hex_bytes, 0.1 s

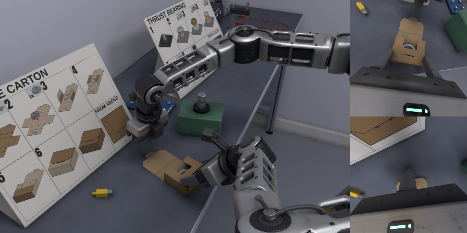R -80 642 752, -9 99 7, 67 0 74, 0. L 55 609 627, -53 69 48, 67 0 74, 78. Base. Camera 658, 0 57 82, 100 0 0

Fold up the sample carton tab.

7F27FF7E2800800800FFF8008008008008008004B1800800800
